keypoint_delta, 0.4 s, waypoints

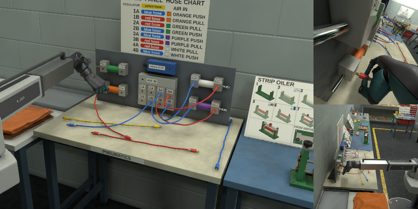R -287 639 1692, 5 94 32, 91 8 -40, 0, tips 19 36 104, 22 59 103, 7 32 70, -8 29 63, -17 31 56. Base. Camera 719, 2 38 93, 100 -4 0

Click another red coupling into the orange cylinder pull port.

R501499506t502513493i499488492m500500500r500499499l501500500 B500500500
